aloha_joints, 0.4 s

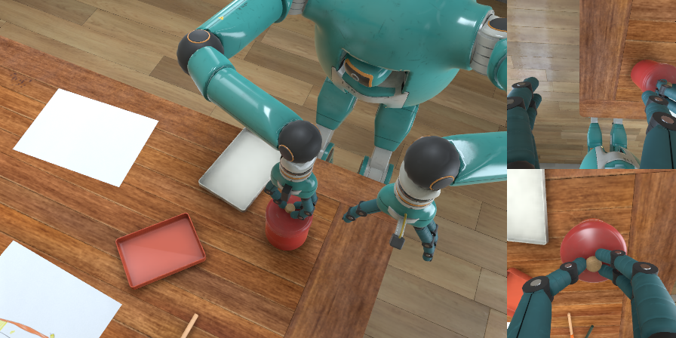R joints 121 45 -69 86 -85 98 158, 549 -43 123, 0 0 -100, 0 100 0, 12, tips 0 -14 145, 12 13 147, -12 16 146. L joints 135 58 -77 77 -73 103 -39, 580 150 236, 0 0 -100, 0 -100 0, 126, tips 0 75 145, 12 -74 147, -12 -74 147. Torso joints 327. Camera 1010 75 1042, -47 -21 -86, -42 91 1
[2.354, 1.010, -1.343, 1.341, -1.279, 1.804, -0.680, 1.00, 0.000, 0.075, 0.145, 0.012, -0.074, 0.147, -0.012, -0.074, 0.147, 2.117, 0.784, -1.209, 1.493, -1.477, 1.706, 2.763, 0.09, 0.000, -0.014, 0.145, 0.012, 0.013, 0.147, -0.012, 0.016, 0.146, 0.327]

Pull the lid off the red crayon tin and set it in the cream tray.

[2.354, 1.010, -1.342, 1.341, -1.279, 1.803, -0.679, 1.00, 0.000, 0.075, 0.145, 0.012, -0.074, 0.147, -0.012, -0.074, 0.147, 2.152, 0.784, -1.193, 1.472, -1.452, 1.741, 2.757, 0.00, 0.000, -0.006, 0.142, 0.012, 0.005, 0.144, -0.012, 0.009, 0.144, 0.327]
